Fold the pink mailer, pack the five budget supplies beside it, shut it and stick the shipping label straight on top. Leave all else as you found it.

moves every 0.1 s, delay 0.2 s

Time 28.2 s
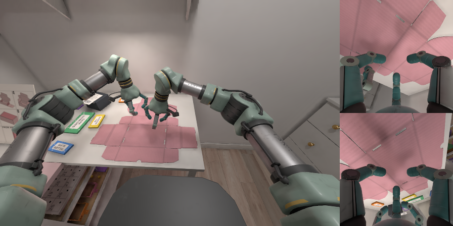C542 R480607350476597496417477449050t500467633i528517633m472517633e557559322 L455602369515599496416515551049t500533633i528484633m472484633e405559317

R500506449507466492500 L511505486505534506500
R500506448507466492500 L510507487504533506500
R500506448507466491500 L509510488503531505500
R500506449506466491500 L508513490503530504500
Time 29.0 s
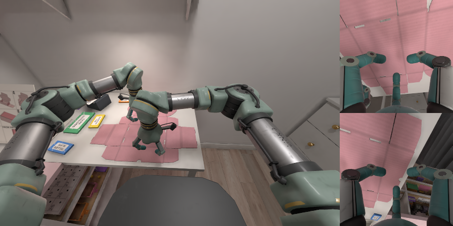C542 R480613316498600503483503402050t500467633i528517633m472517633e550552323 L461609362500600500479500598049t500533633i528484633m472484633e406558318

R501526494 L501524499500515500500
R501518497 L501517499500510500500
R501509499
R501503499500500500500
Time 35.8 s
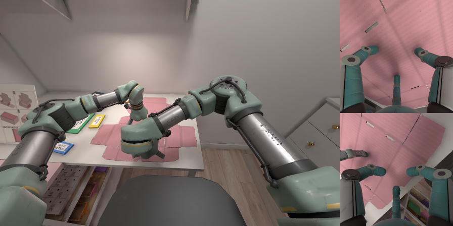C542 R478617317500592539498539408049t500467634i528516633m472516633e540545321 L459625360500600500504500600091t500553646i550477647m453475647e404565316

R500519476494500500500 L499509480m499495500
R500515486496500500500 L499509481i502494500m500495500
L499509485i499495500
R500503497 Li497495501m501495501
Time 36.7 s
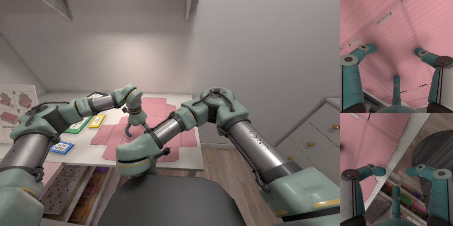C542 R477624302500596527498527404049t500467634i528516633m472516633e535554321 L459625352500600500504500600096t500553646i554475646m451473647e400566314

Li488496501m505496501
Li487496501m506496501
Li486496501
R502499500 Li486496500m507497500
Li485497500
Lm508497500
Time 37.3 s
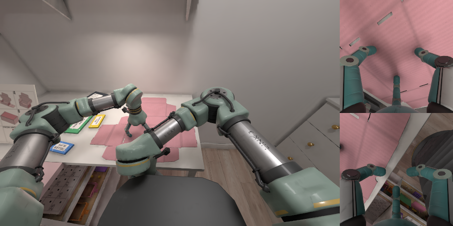C542 R477624302500596527498527404049t500467634i528516633m472516633e535554321 L459625352500600500504500600095t500553646i551473647m451473647e400566314

R501499499 Li487499500
Li488499501
Li488500501m508498501
L500508497
L500504497t500509500i498496502m499493502
L500496496t500517500i508491502m489488501
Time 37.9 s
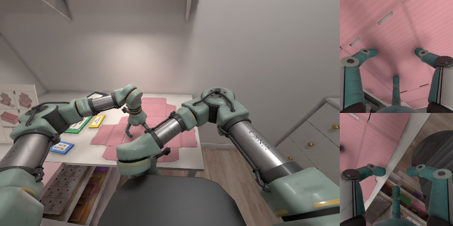C542 R477624302501596527498527404049t500467634i528516633m472516633e536554321 L459625352500600500504500600091t500553646i545471646m453472646e400566314

L499491504t500525500i520485501m478482500
L498489519t500520500i523485500m475484498
L496489534501499500500i522491497m483495498
L496493539t500504500i511500498m494502499
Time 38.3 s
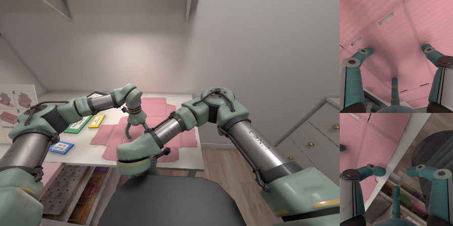C542 R477624302501596527498527404049t500467634i528516633m472516633e536554321 L458623353500600500504500600137t500577647i561458649m435456647e400565314

L496496535501499500500t500502500i504504499m500505500
L497497525501499500500
L498498514
L499498506
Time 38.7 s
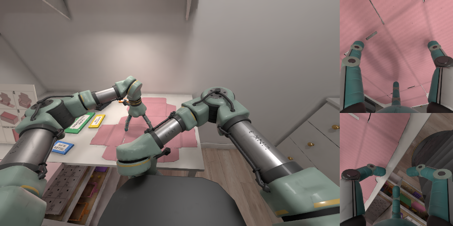C542 R477624302501596527498527404049t500467634i528516633m472516633e536554321 L457622366500600500503500600142t500582647i571459647m429459646e405562317

L500498501
hold
hold
hold
hold
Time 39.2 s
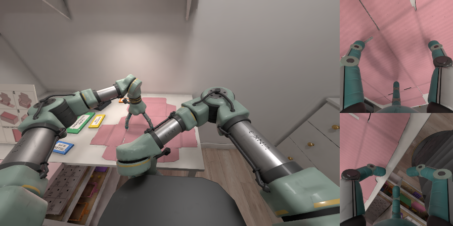C542 R477624302501596527498527404049t500467634i528516633m472516633e536554321 L456621367500600500502500600142t500582647i571459647m429459646e406562318

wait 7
L501504499
L501509499
L501513499
L500513499
L500509499
hold
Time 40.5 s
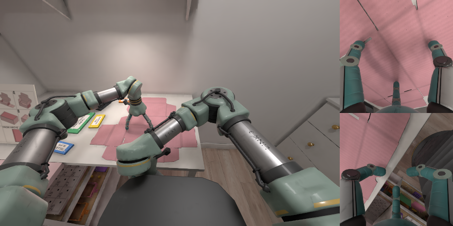C542 R477624302501596527498527404049t500467634i528516633m472516633e536554321 L456625367500600500503500600142t500582647i571459647m429459646e406564317

L500503496m500500501
L500503492t500499500
L500503489
L500503486i499500500
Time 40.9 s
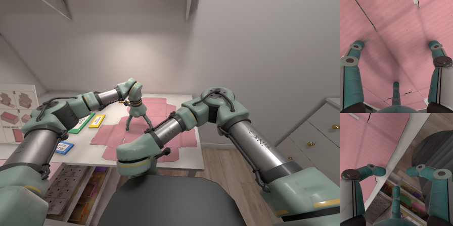C542 R477624302500596527498527404049t500467634i528516633m472516633e535554321 L456625368500600501503499600142t500583646i572459646m429459646e406565318

L499503485
L499503485t500498501i498499501
L499504486m502498500
L499504486i498499501m503498500
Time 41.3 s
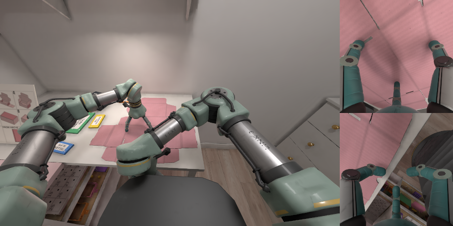C542 R477624302501596527498527404049t500467634i528516633m472516633e536554321 L456625364500600500502500600142t500583646i572460646m427460647e404565316

L499504486t500498501
L499503486i497500501
L500503489i496500501m504498501
Lt500497501m504498501
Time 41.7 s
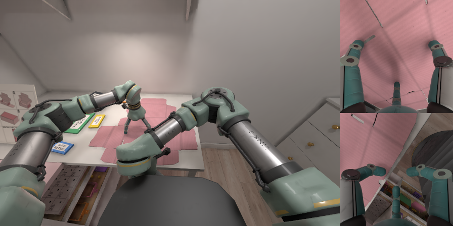C542 R477624302500596527498527404049t500467634i528516633m472516633e535554321 L456625361500600501502499600142t500583646i573459646m428460646e401565315

hold
hold
L500503493i496500502
L500503490t500497501
L500503487m504498501
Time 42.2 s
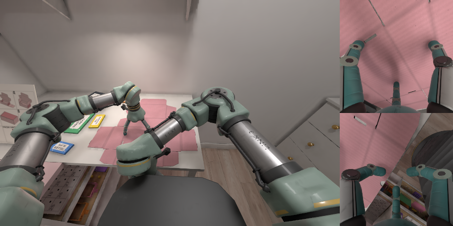C542 R477624302500596527498527404049t500467634i528516633m472516633e536554321 L456625359500600501502499600142t500582646i572459646m428459646e401565315

L500503487
L500503487i496500501
L500503488i496500501
L500503490m502499501e497507497
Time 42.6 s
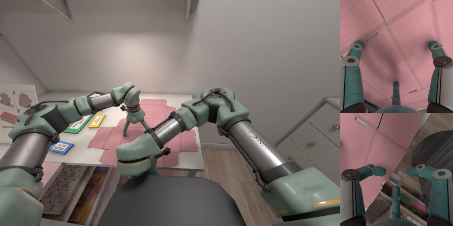C542 R477624302501596527498527404049t500467634i528516633m472516633e536554321 L456625356500600501502499600142t500582647i571459647m430458647e399565314

Le499508498
Li497500501m502500501
hold
Lm501500501
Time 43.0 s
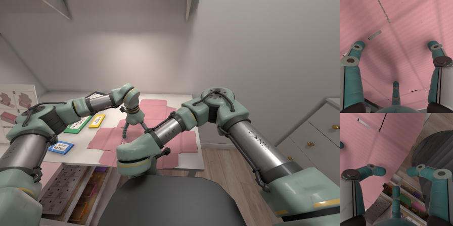C542 R477624302500596527498527404049t500467634i528516633m472516633e536554321 L456625354500600501502499600142t500581647i570459647m430458647e398566313

Lt500499501
Lm501500500
Lt500499500i498500500
R500502501503501500500 L501504497
R499508504509502500500 L501505497m501500500
R499514505514502500500 L501506497
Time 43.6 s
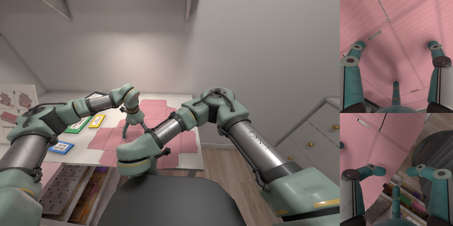C542 R477624302500596527498527404049t500467634i528516633m472516633e536554321 L456625354500600500503500600142t500582647i570459647m430459647e398567313

R499516504517501499500 L500506497i498500501
R500514503516500499500 L500507497
R500510503513500499500
R501506505508500500500 Lm500501501
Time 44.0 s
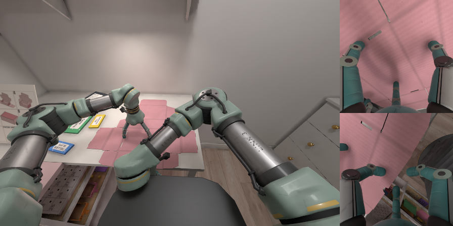C542 R477629304502591541496541409049t500467634i528516633m472516633e530554320 L456626354500600500503500600142t500582646i571459646m430458646e399567313

R502503508
R502501511
R501500512 Lt500499501i499500501
R501498509
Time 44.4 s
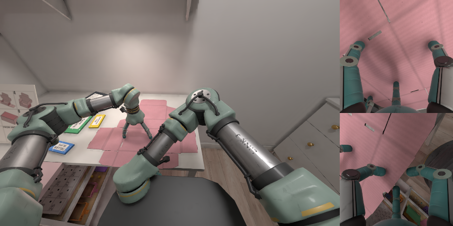C542 R477631307502587550496550413049t500467634i528516633m472516633e525554318 L456626354500600500503500600142t500582646i570459646m429459647e399567313

R501495506
R501493505 Li499500501m500501500
R501490504
R501488504m500496500
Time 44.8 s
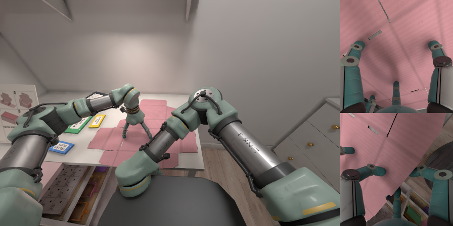C541 R477631309502587549497549413051t500467634i528520634m472519633e527553319 L456625355500600500503500600142t500582647i571459647m429459647e399567314

R501487504i500495499m500495500 Lm500501500
R501486505i500494498m501494499
R501485506i499493499m501493499 Lt500498501m500501500
R501483509i499492498m501492498
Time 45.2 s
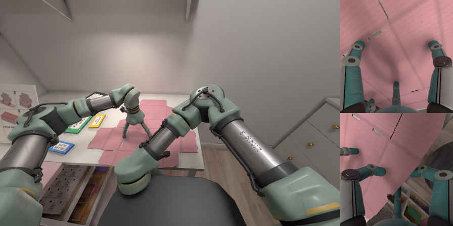C541 R477628309502587549497549413053t500467634i528521634m471521634e528551320 L456625355500600500503500600142t500582647i571459647m429459647e399567314

R501482511i499492498m501492498
R501483510
Ri499494499 Lt500498500
hold
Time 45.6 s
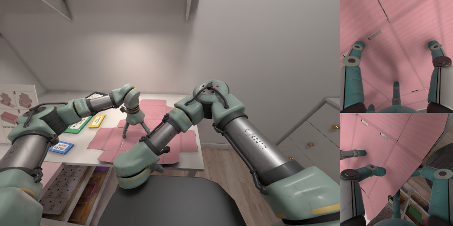C542 R477623312502587550497550413049t500467634i529516633m472516633e529548320 L456625355500600500502500600142t500582647i571459647m429459646e399567314

Ri499496500 Lm501500500
R500497501i499497500
Ri499498500m500498500 Li500501500
hold
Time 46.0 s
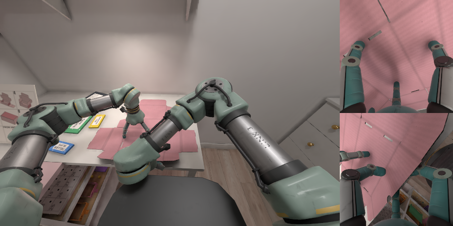C542 R478621313502587550497550413048t500467634i529514633m472514633e531546320 L456626355500600500502500600142t500582646i571459647m428460646e399567314

Ri499499499 Lm502500501
R500497502m500499500
R501493507i499500499 Lt500497501
R502488512500499500500 Li500500499
R503485516i499499500 Lm502499501
R504484518
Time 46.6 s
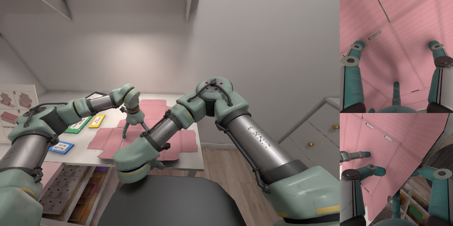C542 R478620314502587550497550413049t500467634i528516633m472516633e532545320 L456626355500600500502500600142t500582646i571459647m429459646e399567314

R504486520 Li500501500
R504487521 Lt500497502i500501501
R504489522
R505491523m501498500
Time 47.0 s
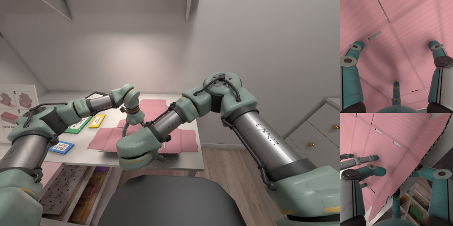C542 R478616319502587550498550413049t500467634i527516633m471516633e535542321 L456626355500600500502500600142t500582646i571459646m428459646e399567313

R505494525i501498501
R505496526i502498501m502497500 Li500501501
R505500527m503497499 Lm503499501
R504504526i502498500
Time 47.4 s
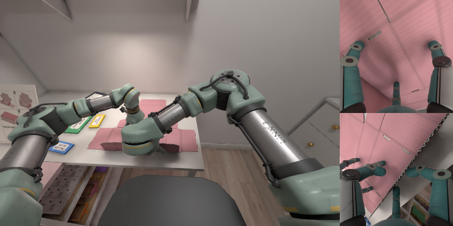C542 R479614326502587549498549413050t500467634i527516633m470517634e540541321 L456626355500600501502499600142t500582647i571459646m429459647e399567313

R504507525
R503510523i502499500m502497499
R503511521
R502512517 Lt500498500
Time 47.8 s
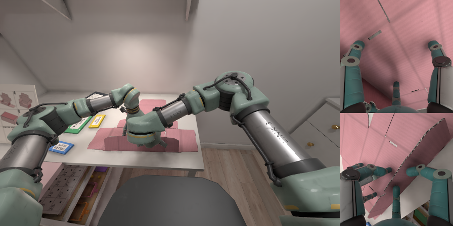C542 R480615336502587549498549413048t500467634i528515633m473516633e544543322 L456625355500600501502499600142t500582647i571459647m429459647e399567313

R502509511
R502507508m499499501 Lm503498501
Rm499499502
Ri500500502m498500503 Li499500500m503496500
